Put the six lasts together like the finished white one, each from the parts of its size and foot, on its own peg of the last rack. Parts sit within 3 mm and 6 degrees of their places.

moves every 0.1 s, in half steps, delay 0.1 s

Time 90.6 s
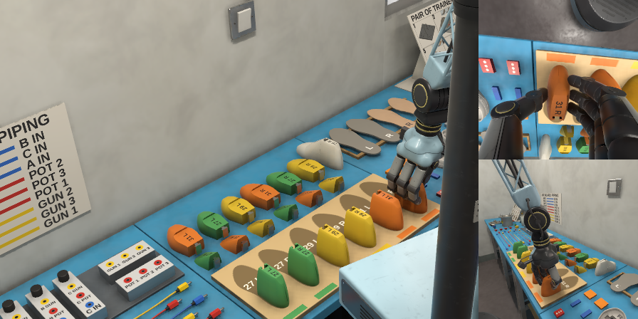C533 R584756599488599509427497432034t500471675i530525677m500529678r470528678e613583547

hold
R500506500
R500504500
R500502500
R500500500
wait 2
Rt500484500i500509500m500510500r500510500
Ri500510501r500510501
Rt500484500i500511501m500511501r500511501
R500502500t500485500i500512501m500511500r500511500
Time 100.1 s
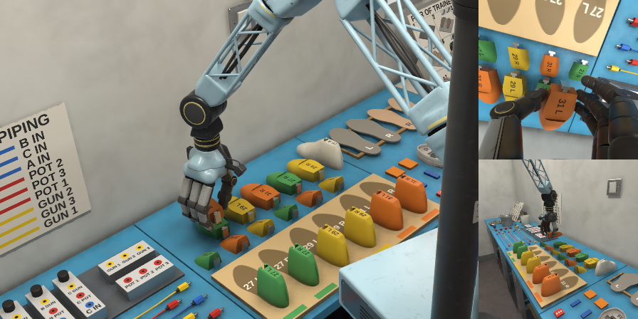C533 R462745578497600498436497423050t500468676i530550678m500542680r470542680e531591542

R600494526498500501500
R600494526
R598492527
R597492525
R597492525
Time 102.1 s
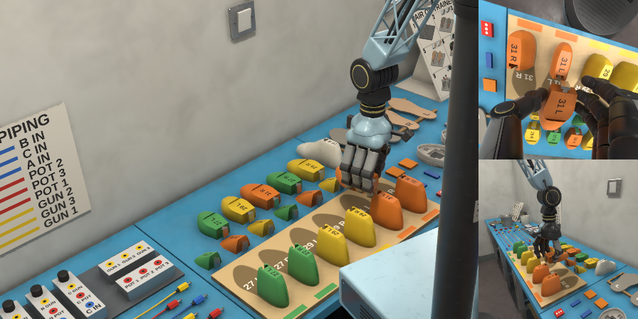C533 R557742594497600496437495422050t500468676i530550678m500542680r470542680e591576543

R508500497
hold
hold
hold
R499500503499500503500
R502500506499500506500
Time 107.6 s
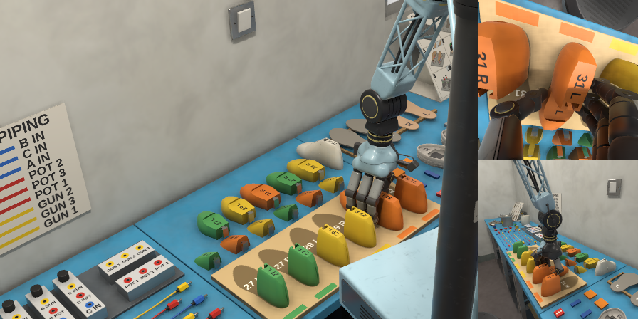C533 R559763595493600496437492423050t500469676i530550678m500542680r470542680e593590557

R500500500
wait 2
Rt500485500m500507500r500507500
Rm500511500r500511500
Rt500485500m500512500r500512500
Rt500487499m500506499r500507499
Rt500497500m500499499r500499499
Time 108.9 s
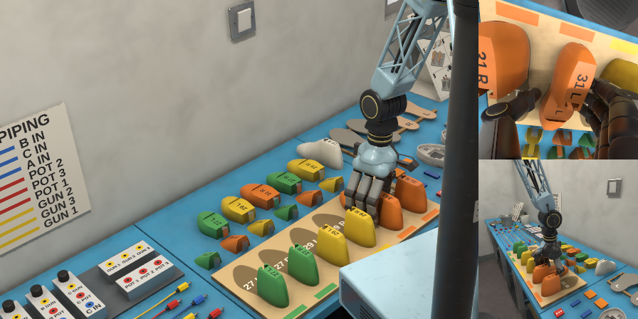C533 R559763595493600496437492423069t500456676i530550678m500549678r470549678e593590557

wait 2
R502494499e495494496
R502484499
R500470500
R500460500
R500444500
R496434498
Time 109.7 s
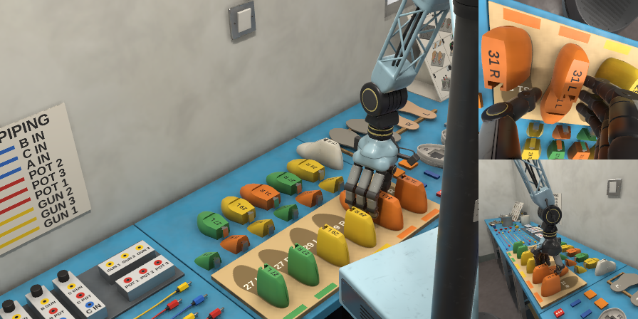C533 R559757595493600496437492423069t500457676i530550678m500549678r470549678e594586553

R476434496
R453446497
R426470496
R409490495499500498500
R401502495
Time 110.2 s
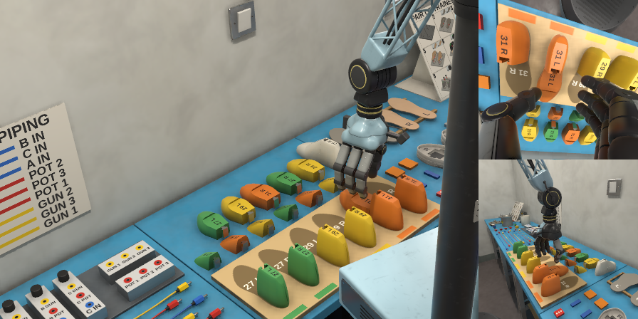C533 R550742594493600496437492423069t500457676i530550678m500549678r470549678e591577545

R400502496
R401502495
R401502495502500499500
R403504494
R404504495
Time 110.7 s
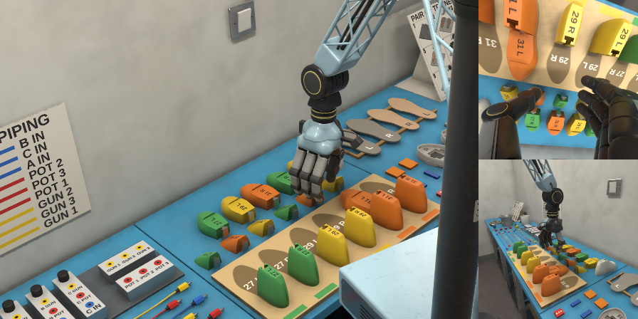C533 R523743593494600496437493423069t500457676i530550678m500549678r470549678e574580547

R404504495502500499500
R403502494
R401502490
R404504491e433520496
R404504491502500499500
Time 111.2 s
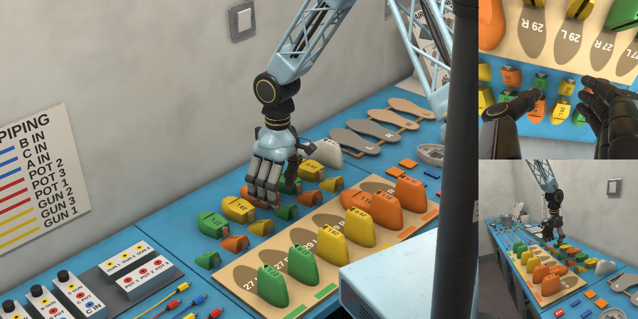C533 R497744591496600496437494423069t500457676i530550678m500549678r470549678e557585548

R402504489
R405508493
R410514494500502500500
R422530493
R439542494502500499500
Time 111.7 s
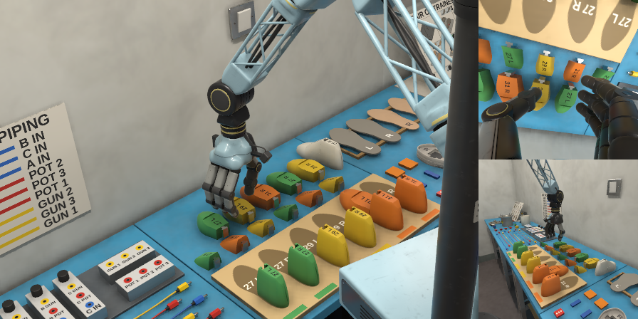C533 R472746590497600497436495423069t500457676i530550678m500549678r470549678e539592548

R460544497
R472536497
R483526496
R491516497503500501500
hold
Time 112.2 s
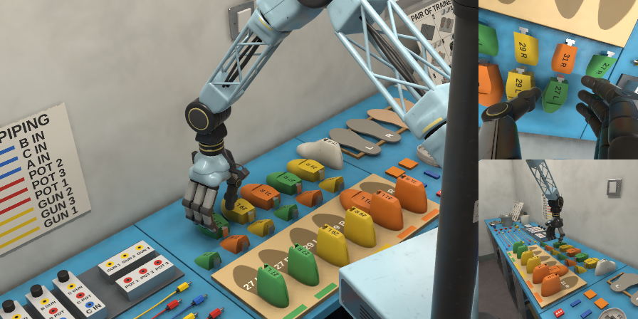C533 R460756588498600497436496423069t500457676i530550678m500549678r470549678e529601550

R497502499
R501500502500500500500
hold
R500500500
R500504500
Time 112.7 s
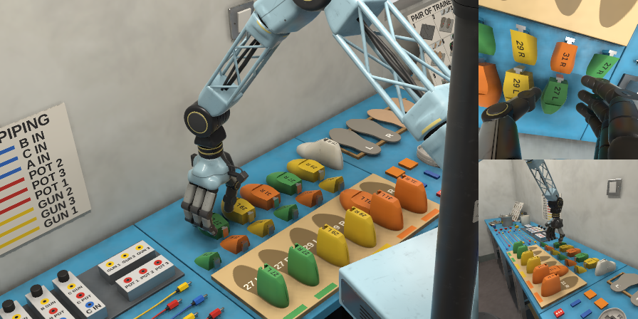C533 R460757588498600498436497423069t500457676i530550678m500549678r470549678e528602550

R500510500
R503520501
R503526501
R503530501
R503528501
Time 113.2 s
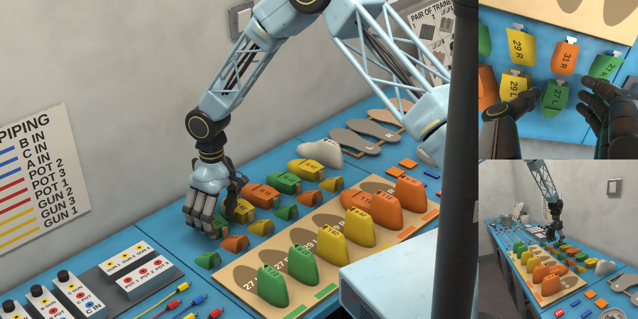C533 R460761588498600498436497423069t500457676i530550678m500549678r470549678e527604551

R503522501
R503514501
Rt500501500
hold
R500500500t500501501
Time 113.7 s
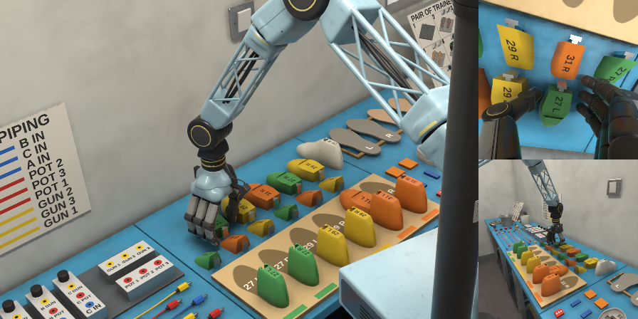C533 R461766588498600498436497423068t500457676i530550678m500549678r470549678e525607552

Rt500502501
Rt500507501m500490500r500490500
Rt500506500
Rm500490500r500490500
Rm500491500r500491500
Rm500491500r500491500
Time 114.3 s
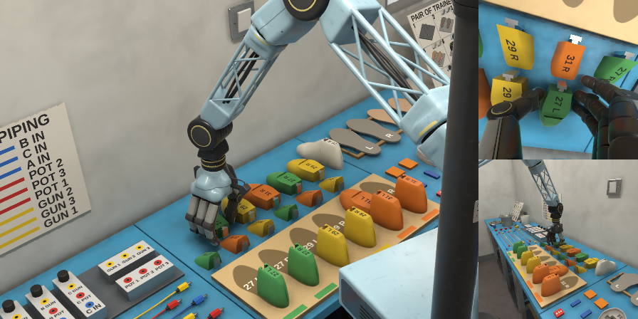C533 R461766588498600498436497423053t500463676i530550678m500539678r470539678e525607552

Rm500491500r500491500
Rm500491500r500491500
Rt500501499m500491500r500491500
Rt500503499m500491500r500491499
Rt500505498m500491499
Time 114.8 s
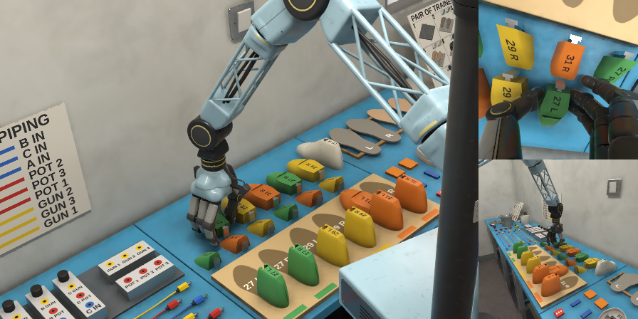C533 R461766588498600498436497423046t500460676i530550678m500530679r470531679e525607552

Rt500509498
Rt500512497
Rt500515497
hold
R500494500
R500490500t500504500
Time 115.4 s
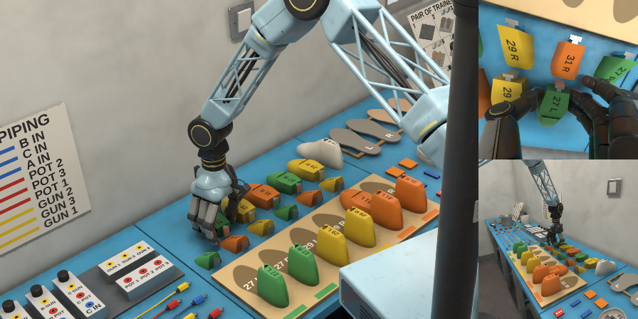C533 R461766589497600498436497423045t500461676i530550678m500529680r470530679e525607552

R500486500t500505500
R500484500t500507500
R500488500t500510499
R500494500t500513498
Rt500515496
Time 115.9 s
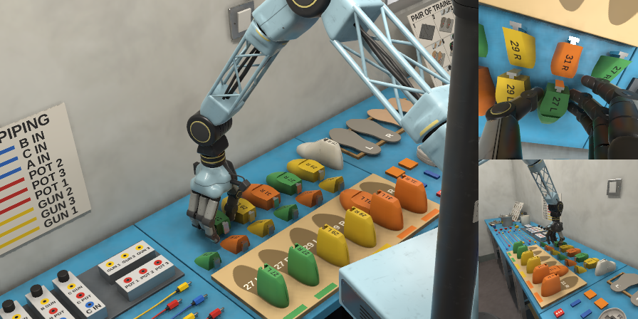C533 R461763588498600498436497423045t500460677i530550678m500529680r470529679e526605551

hold
Rt500511499m500490498r500491499
Rt500517498m500487497r500488498
hold
Rt500519497
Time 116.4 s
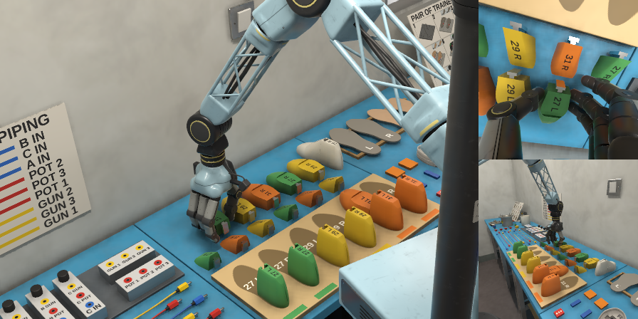C533 R461763588498600498436497423045t500462677i530550678m500530680r470530680e526605551

Rt500522494
Rt500524493
hold
hold
hold
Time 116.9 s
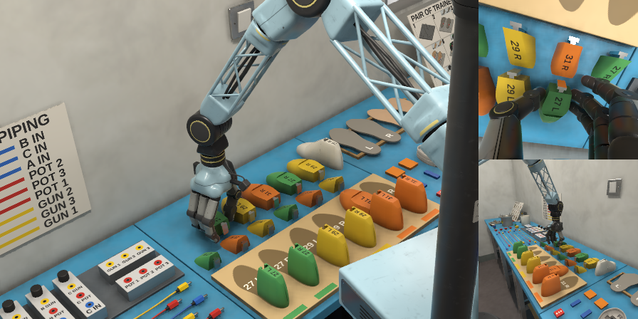C533 R461763588498600498436497423044t500465677i530550678m500532680r470532681e526605551

hold
R500492500
R500484500
R502472499501500502500
R503464501
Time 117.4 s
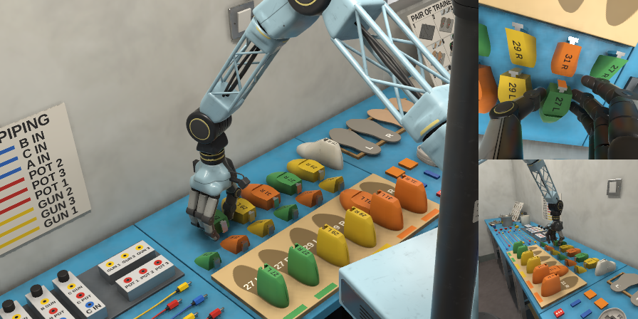C533 R461761588498600498436497423044t500466677i530550678m500533681r470533681e527604551

R503450498501498502500
R505440492501498502500
R513442468502500503500
R522452445500500504500
R528466425500500504500
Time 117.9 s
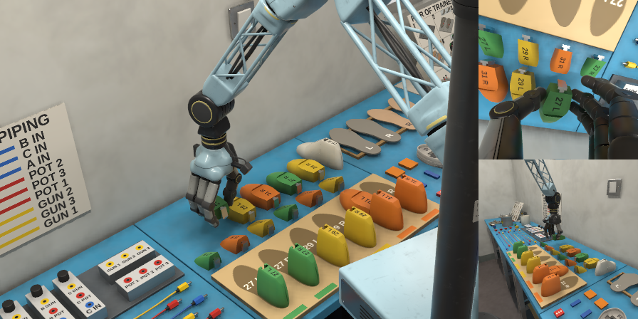C533 R463748584495600499437496423044t500466677i530550678m500533681r470533681e532594546

R530480418502500503500
R532488413
R534490413501500502500
R535490415500498504500
R536490412500498504500
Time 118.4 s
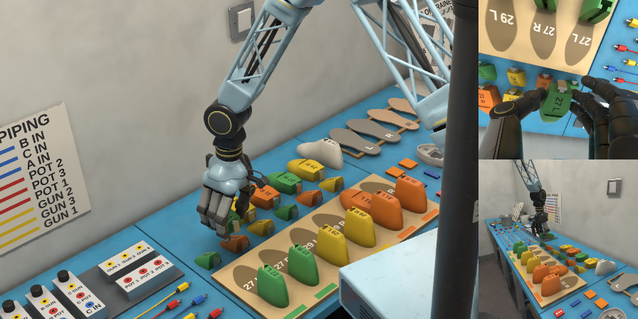C533 R471743562492600501437496423044t500466677i530550678m500533681r470533681e536580533

R536492412
R538494416501500502500
R537496428499500503500
R535496439499500503500
R530500454
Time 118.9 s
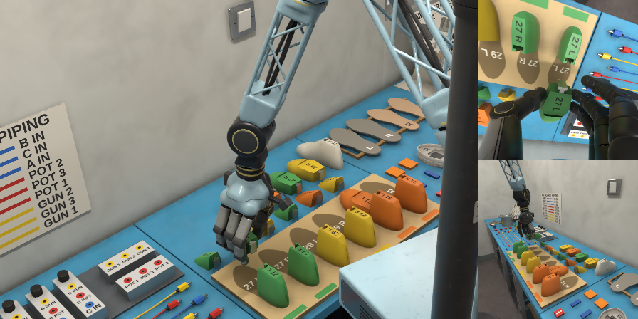C533 R480742540489599502437494422044t500466677i530550678m500533681r470533681e538571521

R524502463501500502500
R515502476
R508500483
R506500491
hold
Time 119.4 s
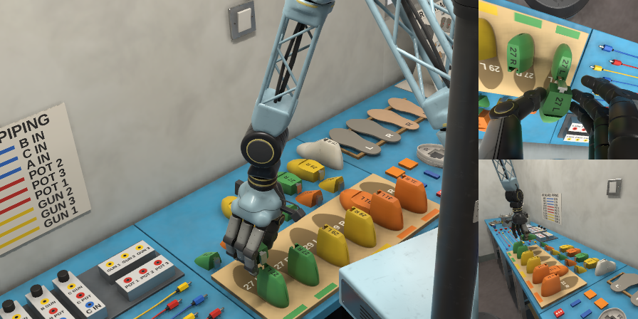C533 R485742533488599503438494422044t500466677i530550678m500533681r470533681e538568515

hold
hold
R498502501500498500500
R498504501
R500504500
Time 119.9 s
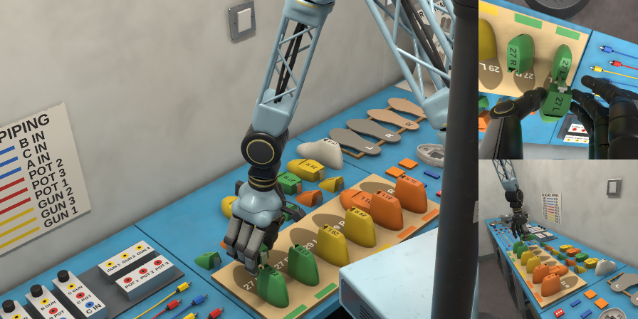C533 R485743533488599502438494422044t500466677i530550678m500533681r470533681e538568515

R500504500499500503500
hold
hold
hold
R500500500
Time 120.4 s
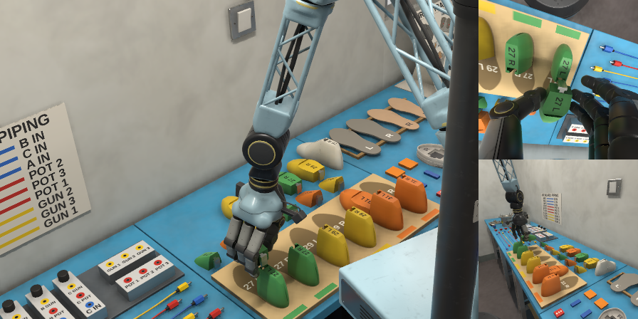C533 R485743533487599502438493422044t500466677i530550678m500533681r470533681e538569517

R500502500
R500502500
R502504499
R500504500
R500504500
